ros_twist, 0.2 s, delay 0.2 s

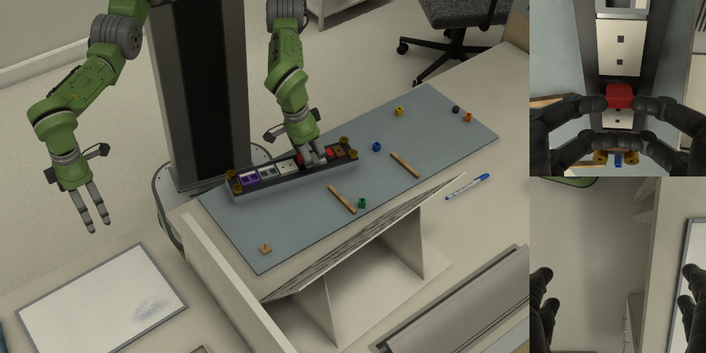R 407 -428 92, 0 0 -100, 97 25 0, 126, tips 18 -74 147, 18 74 147, -18 74 147, -18 -74 147. L 448 110 67, 4 25 -97, -100 1 -4, 19, tips 19 18 131, 18 -16 131, -18 -7 127, -18 6 127. Base. Camera 1370 -361 1129, -63 24 -74, 37 93 -2

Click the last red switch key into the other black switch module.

right_twist: {linear: {x: 0.001, y: -0.002, z: -0.001}, angular: {x: 0.00, y: 0.00, z: 0.00}}
right_gripper: {position: 0.126}
right_thumb: {thumb_x: 0.000, thumb_y: 0.000, thumb_z: 0.000}
right_index: {index_x: 0.000, index_y: 0.000, index_z: 0.000}
right_middle: {middle_x: 0.000, middle_y: 0.000, middle_z: 0.000}
right_ring: {ring_x: 0.000, ring_y: 0.000, ring_z: 0.000}
left_twist: {linear: {x: 0.001, y: -0.002, z: -0.016}, angular: {x: 0.11, y: 0.07, z: -0.02}}
left_gripper: {position: 0.004}
left_thumb: {thumb_x: 0.000, thumb_y: 0.000, thumb_z: 0.000}
left_index: {index_x: 0.000, index_y: 0.000, index_z: 0.000}
left_middle: {middle_x: 0.000, middle_y: 0.000, middle_z: 0.000}
left_ring: {ring_x: 0.000, ring_y: 0.000, ring_z: 0.000}
cmd_vel: {linear: {x: 0.000, y: 0.000}, angular: {z: 0.00}}
